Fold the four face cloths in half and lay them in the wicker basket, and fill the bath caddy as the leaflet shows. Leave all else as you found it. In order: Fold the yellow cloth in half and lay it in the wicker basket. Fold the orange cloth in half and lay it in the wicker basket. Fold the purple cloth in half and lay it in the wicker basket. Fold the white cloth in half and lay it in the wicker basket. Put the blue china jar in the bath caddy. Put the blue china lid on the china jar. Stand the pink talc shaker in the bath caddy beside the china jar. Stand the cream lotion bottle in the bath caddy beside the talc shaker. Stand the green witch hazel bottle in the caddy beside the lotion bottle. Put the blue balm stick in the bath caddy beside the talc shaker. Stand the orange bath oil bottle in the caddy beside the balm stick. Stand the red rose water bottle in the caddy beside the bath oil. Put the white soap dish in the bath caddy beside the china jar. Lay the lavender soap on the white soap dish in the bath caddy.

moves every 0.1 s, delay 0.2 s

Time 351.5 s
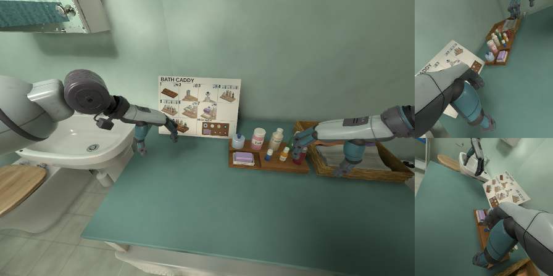C541 R582587319504600504425501566084t521505654i530610655m506610655e677554221 L459596345500600500422500437096t521500654i530384655m506383655e347548262 E494541

done
